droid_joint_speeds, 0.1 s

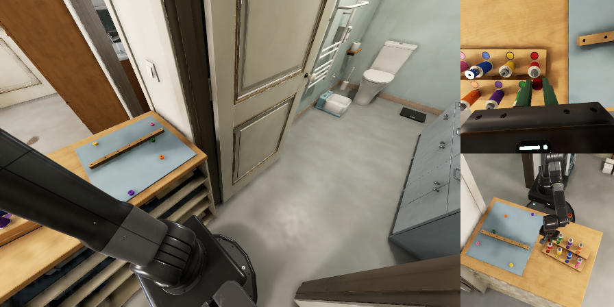R joints -29 35 69 0 76 32, 567 208 138, 0 0 -100, -5 -100 0, 19. Torso joints 396. Base. Head -45 48. Camera -113 -54 576, 47 -47 -74, -71 -71 0

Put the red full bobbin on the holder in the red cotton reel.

[-0.02, 0.10, 0.00, 0.00, -0.10, 0.02, 1.00, 0.000, 0.000, 0.000, 0.00, 0.00, 0.00]
